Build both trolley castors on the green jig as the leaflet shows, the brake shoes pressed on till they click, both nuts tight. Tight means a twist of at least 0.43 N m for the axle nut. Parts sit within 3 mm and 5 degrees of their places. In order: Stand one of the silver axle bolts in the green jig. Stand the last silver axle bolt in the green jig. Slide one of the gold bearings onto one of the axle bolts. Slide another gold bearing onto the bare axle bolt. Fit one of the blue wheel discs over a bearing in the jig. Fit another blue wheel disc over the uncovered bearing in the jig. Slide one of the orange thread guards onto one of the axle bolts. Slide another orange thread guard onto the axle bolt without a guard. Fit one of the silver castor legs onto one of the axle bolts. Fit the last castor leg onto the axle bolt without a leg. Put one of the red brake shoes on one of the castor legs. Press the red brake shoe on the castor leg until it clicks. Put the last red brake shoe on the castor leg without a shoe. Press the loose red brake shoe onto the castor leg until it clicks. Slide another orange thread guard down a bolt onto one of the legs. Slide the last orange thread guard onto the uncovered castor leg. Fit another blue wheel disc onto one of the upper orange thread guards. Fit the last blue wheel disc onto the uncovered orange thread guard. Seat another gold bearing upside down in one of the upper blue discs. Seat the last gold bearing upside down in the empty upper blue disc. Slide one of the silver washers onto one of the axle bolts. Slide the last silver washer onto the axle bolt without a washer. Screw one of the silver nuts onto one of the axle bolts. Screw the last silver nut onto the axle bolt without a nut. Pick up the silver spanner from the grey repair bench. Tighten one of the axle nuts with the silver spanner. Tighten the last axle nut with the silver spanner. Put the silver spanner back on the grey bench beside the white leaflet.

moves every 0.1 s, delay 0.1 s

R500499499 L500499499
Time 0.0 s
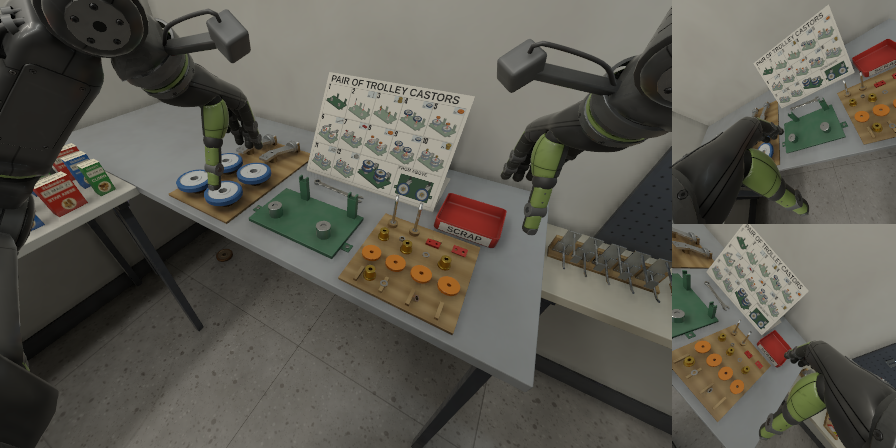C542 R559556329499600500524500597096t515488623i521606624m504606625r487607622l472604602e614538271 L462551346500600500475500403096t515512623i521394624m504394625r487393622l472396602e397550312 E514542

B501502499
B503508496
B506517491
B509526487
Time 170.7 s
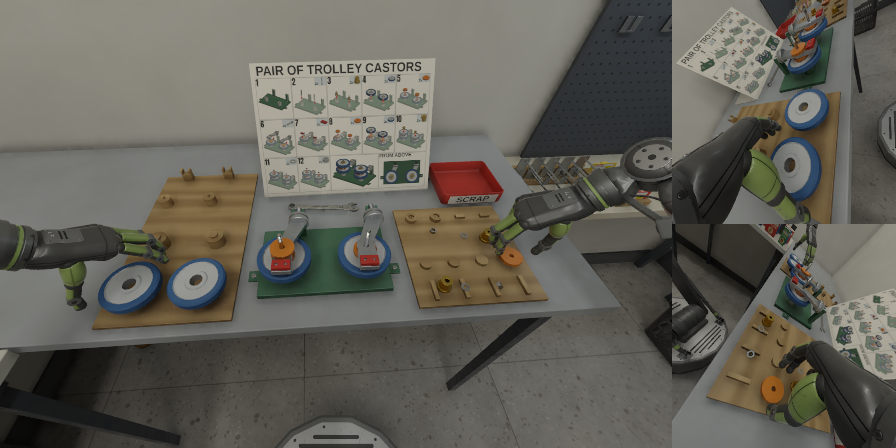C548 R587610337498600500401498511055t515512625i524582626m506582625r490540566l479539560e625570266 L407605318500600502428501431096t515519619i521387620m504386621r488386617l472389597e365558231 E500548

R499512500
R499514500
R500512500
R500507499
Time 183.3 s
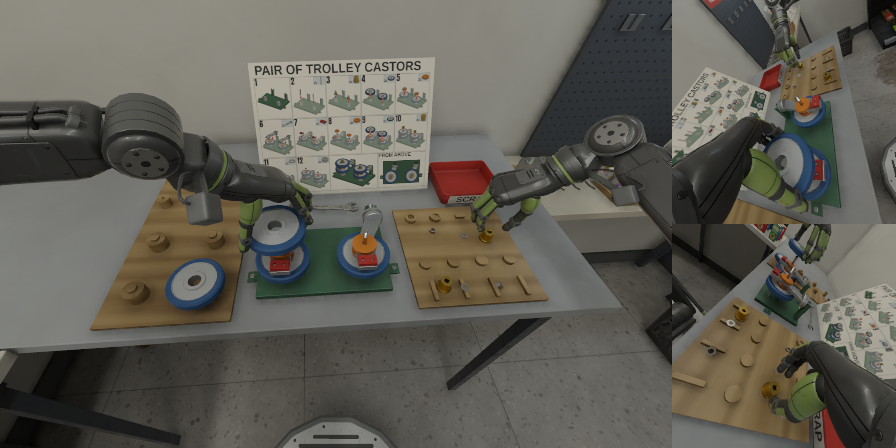C548 R580609351497600500401497511037t515521625i524573625m506573625r490540566l479539559e616573279 L475586329499600502417500445096t515510624i521398626m504398625r488403621l472394601e385526286 E500548

hold
hold
hold
hold
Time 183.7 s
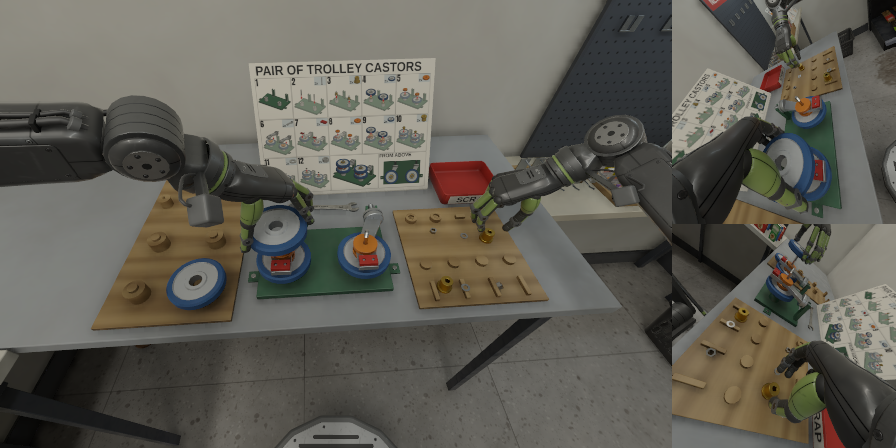C548 R580609351497600500401497511037t515521625i524573625m506573625r490540566l479539559e617573280 L475586329500600502417501444096t515510624i521398626m504398625r488403621l472394601e385526286 E500548

L499499500
hold
L498499499
hold
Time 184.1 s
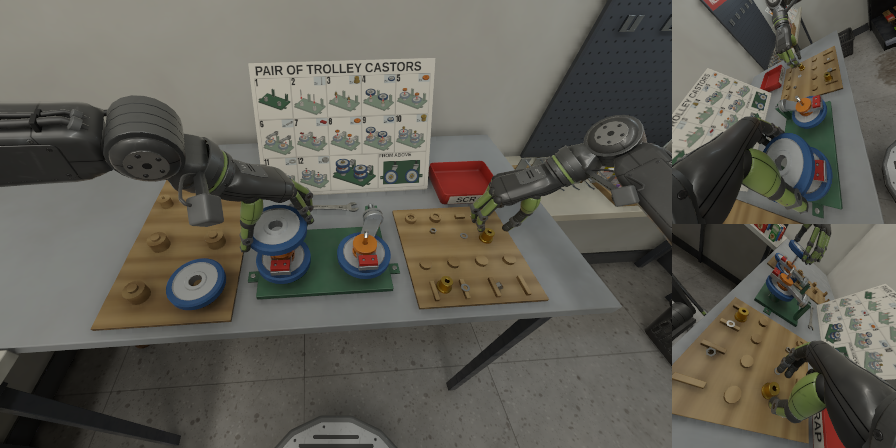C548 R580609351497600500401497511037t515521625i524573625m506573625r490540566l479539559e617573280 L475586329500600502417501444096t515510624i521398626m504398625r488403621l472394601e385526286 E500548

hold
L500510498
L500519498
L500515499
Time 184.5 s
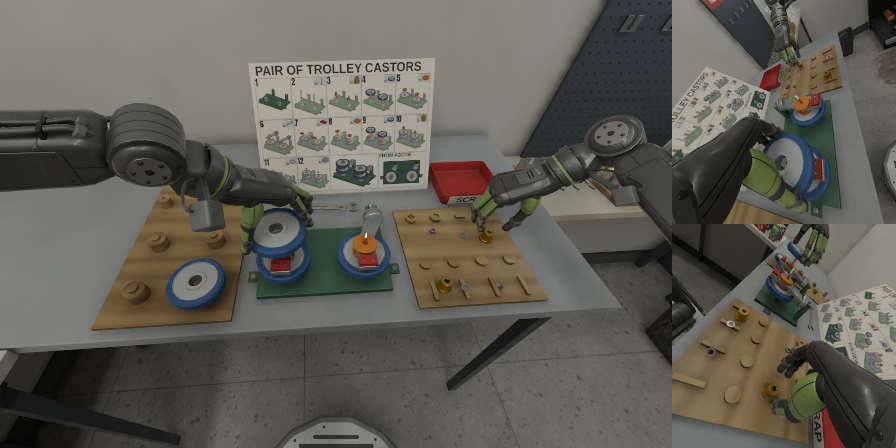C548 R580609351497600500401497511037t515521625i524573625m506573625r490540566l479539559e617573280 L474589329500600502417501444096t515510624i521398626m504398625r488403621l472394601e385527287 E500548

L499506500
L499502499
hold
hold
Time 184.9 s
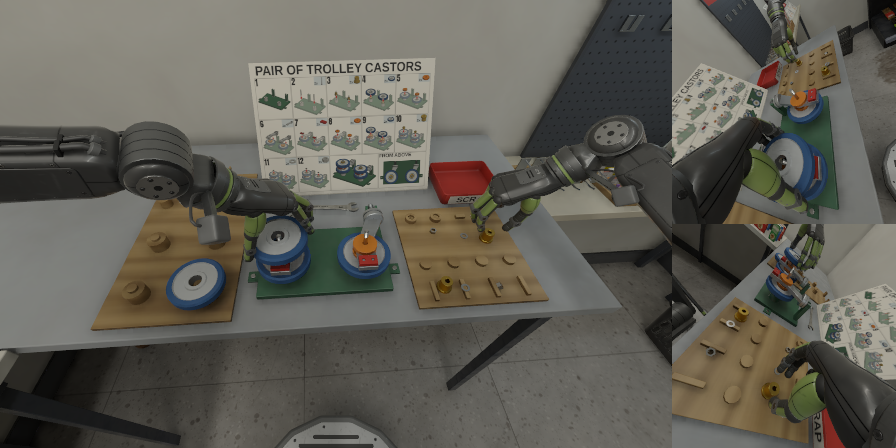C548 R580609351497600500401497511037t515521625i524573625m506573625r490540566l479539559e617573280 L474593329500600502417501444096t515510624i521398626m504398625r488403621l472394601e385529288 E500548

L500499499
Li500507501r501503501
hold
L499499499
hold
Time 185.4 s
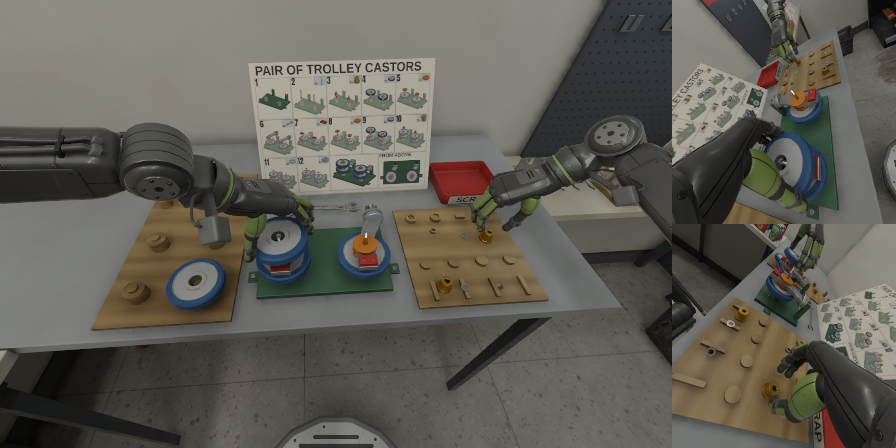C548 R580609351497600500401497511037t515521625i524573625m506573625r490540566l479539559e617573280 L475593329500600502417501444096t515510624i521399625m504398625r488402622l472394601e385529288 E500548

Li499505502r500502500
hold
hold
hold
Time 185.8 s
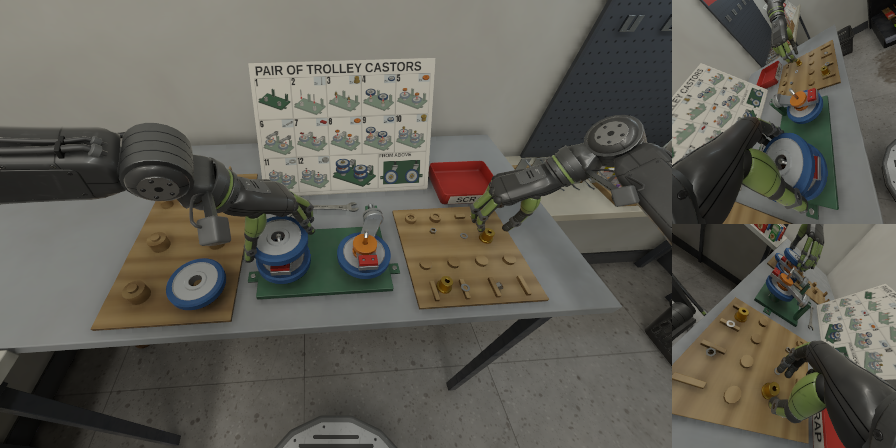C548 R580609351497600500401497511037t515521625i524573625m506573625r490540566l479539559e617573280 L474593329500600502417501444096t515509624i520397625m504398625r488402622l472394601e385530288 E500548

L499499498
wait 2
L500498499
L500500499
L500504499
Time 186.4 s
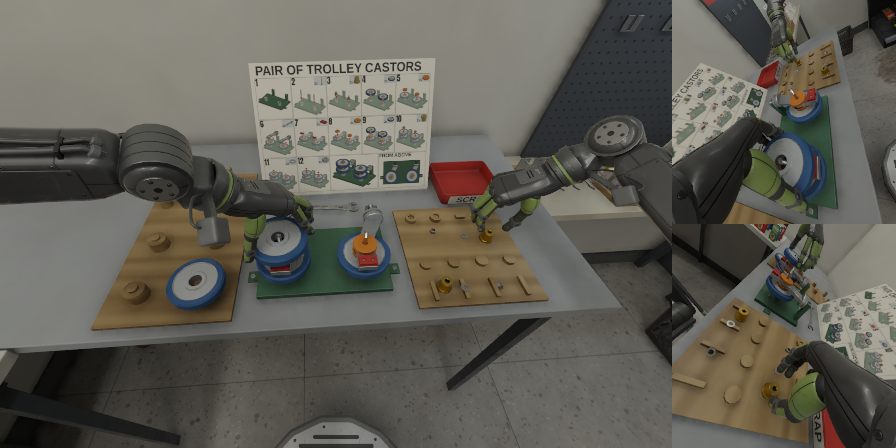C548 R580609351497600500401497511037t515521625i524573625m506573625r490540566l479539559e617573280 L474593329500600502417501444096t515509624i520397625m504398625r488402622l472394601e385530288 E500548

L500507499499500500500
L500507499
L500505499t500493502i500504501m500503500r500501500
L500502499t501500500i500499500m500501500r500500501
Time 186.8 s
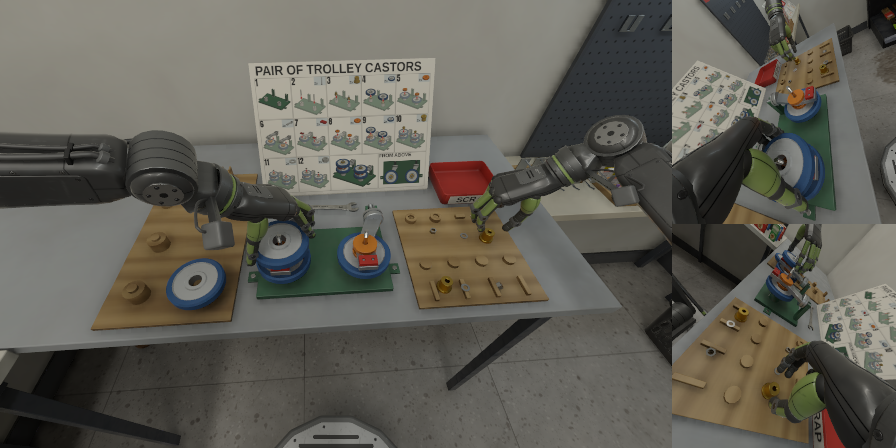C548 R580609351497600500401497511037t515521625i524573625m506573625r490540566l479539559e617573280 L475595329500600501417500444096t515509624i520397625m504398625r488402622l472394601e385531289 E500548

Lt500501500i500498499m500497500r500498500l500498499
Lt500502499i500495498m500495500r500495500l500495497
Lt500507496i500495497m500490497r500486496l500492494
Lt501507496i500488493l500496497
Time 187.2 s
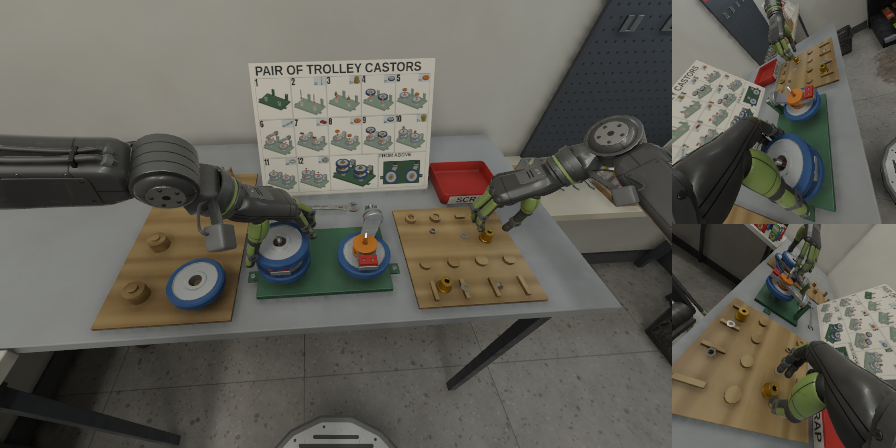C548 R580609351497600500401497511037t515521625i524573625m506573625r490540566l479539559e617573280 L475596329500600501417500444096t514513622i520397625m504395625r488400622l471391599e385531289 E500548

Lt501504498i501487492l500502501
Lt501500500i501494496m500499499
Lt500499501i500501501
hold
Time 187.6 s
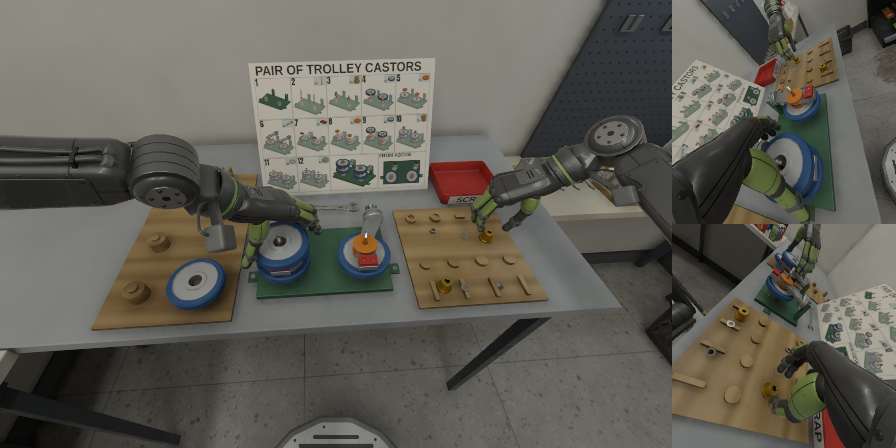C548 R580609351497600500401497511037t515521625i524573625m506573625r490540566l479539559e617573280 L475596329500600501417500444096t516519620i521385618m504388622r487388618l471390598e385531289 E500548

hold
hold
L499489499
L499479499
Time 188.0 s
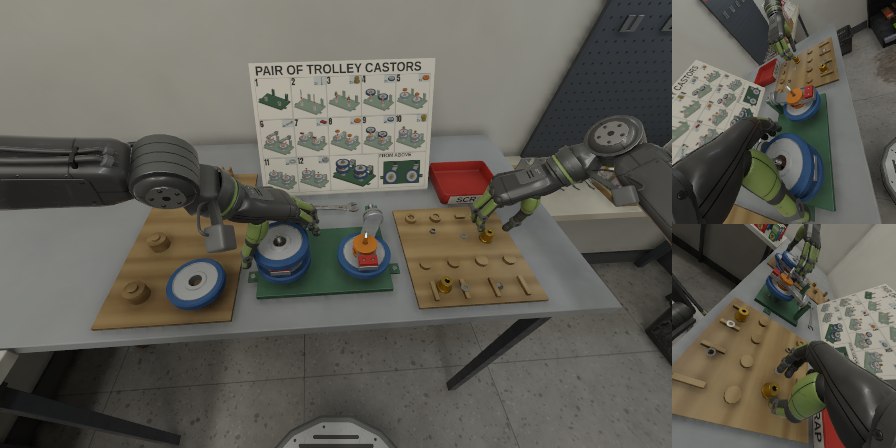C548 R580609351497600500401497511037t515521625i524573625m506573625r490540566l479539559e617573280 L475596329500600501417500444096t515518620i521388621m504388622r487388618l471391598e385531289 E500548

L499472499e502487495
L497472499500500501500t500501499i500499499m500498499r500498499l500498499
L483480495500499501500
L467491491500498500500
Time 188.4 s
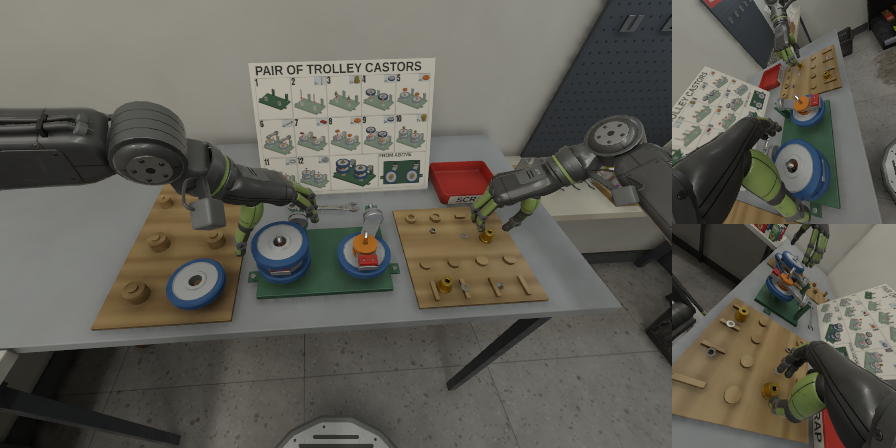C548 R580609351497600500401497511037t515521625i524573625m506573625r490540566l479539559e617573280 L474586329499600501417500444096t515519620i521388621m504387622r487387618l471390598e385526286 E500548

L452499487500497499500
L444505484500497499500
L443513484500496500500
L447522485500497500500
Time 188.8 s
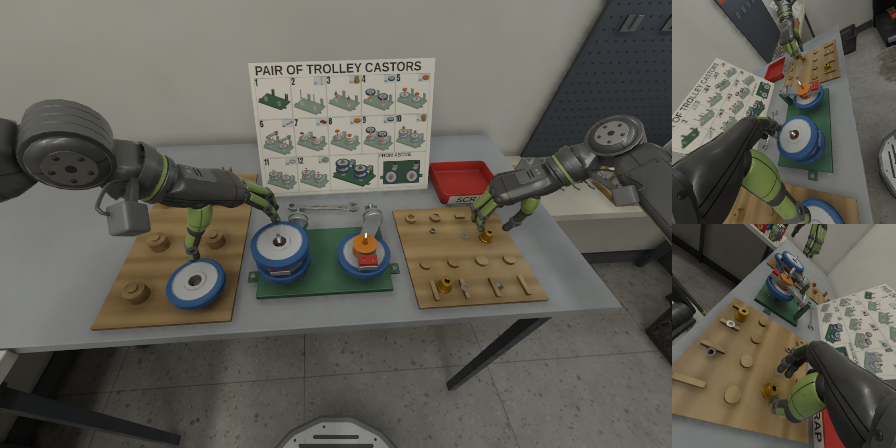C548 R580609351497600500401497511037t515521625i524573625m506573625r490540566l479539559e617573280 L456585324500600501419501441096t515519619i521387620m504386621r487386617l471389597e372535269 E500548

L458533488500498501500
L471540492500498501500
L485535496
L494524498
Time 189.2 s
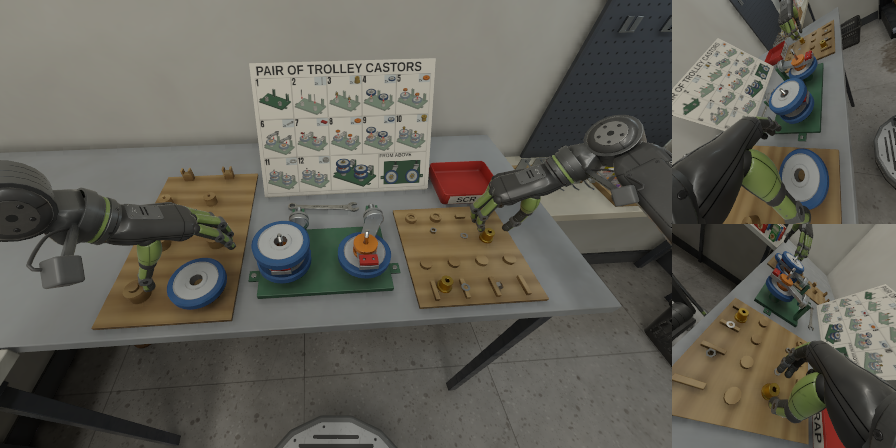C548 R580609351497600500401497511037t515521625i524573625m506573625r490540566l479539559e617573280 L438598320500600502422501438096t515519619i521387620m504386621r487386617l471389597e365547252 E500548

L499511499
L500503498
hold
L500499499
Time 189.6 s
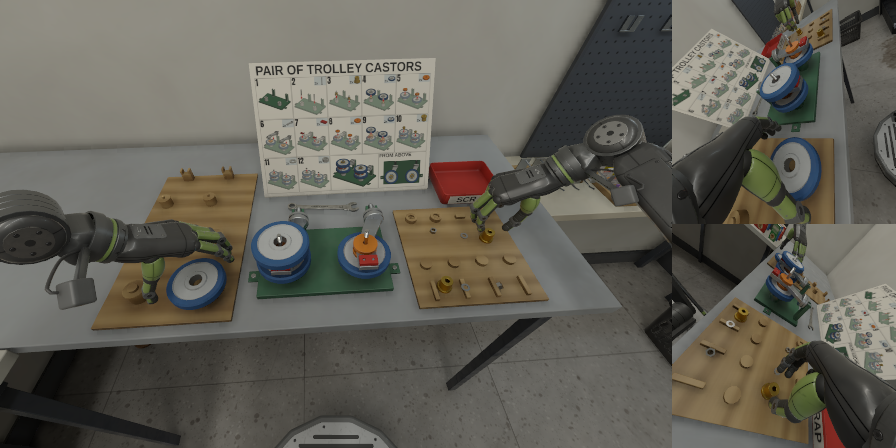C548 R580609351497600500401497511037t515521625i524573625m506573625r490540566l479539559e617573280 L436605319500600502422501438096t515519619i521387620m504386621r487386617l471389597e365549250 E500548

hold
hold
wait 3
L501499499
hold
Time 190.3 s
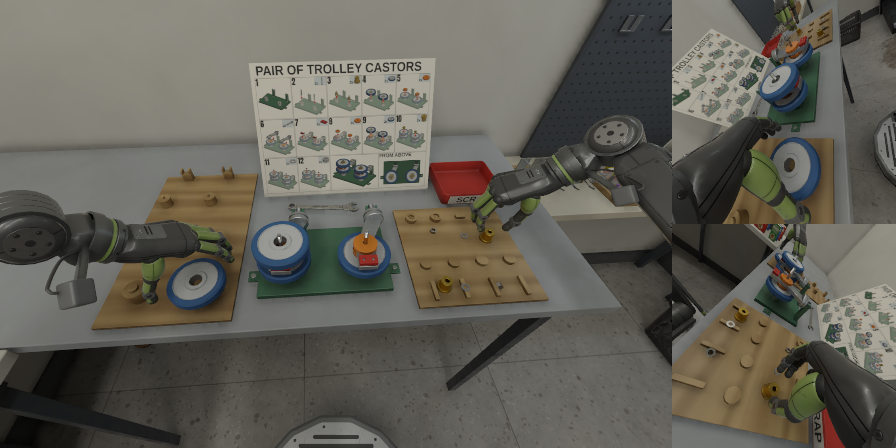C548 R580609351497600500401497511037t515521625i524573625m506573625r490540566l479539559e617573280 L436605319499600502422501438096t515519619i521387620m504386621r487386617l471389597e365549250 E500548

hold
hold
L499506499
L499512499
L500514499
